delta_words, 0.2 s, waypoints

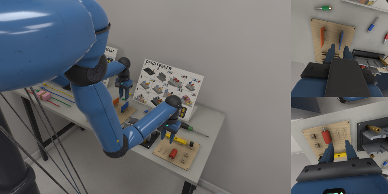R 153 765 745, -1 100 0, -86 0 51, 37. L -95 738 1066, 0 100 0, 86 0 -51, 30. Base. Camera 855, 3 57 82, 100 -5 0

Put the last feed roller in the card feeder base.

R right 24 down 10 near 26 tipaway 0 L right 0 B500500500
